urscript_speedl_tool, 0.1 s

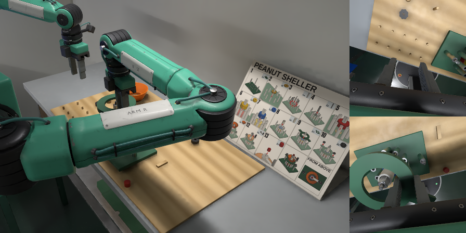R -156 533 870, 1 100 0, 55 0 -83, 24. L -349 522 1095, 0 100 0, 75 0 -67, 44. Camera 723, 1 54 84, 100 -1 0

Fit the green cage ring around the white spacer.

speedl(in_tool([-0.001, -0.001, 0.068, 0.00, 0.00, 0.00]), a=5) # right
rq_move(255) # right
speedl(in_tool([0.000, 0.000, 0.000, 0.00, 0.00, 0.00]), a=5) # left
rq_move(153) # left
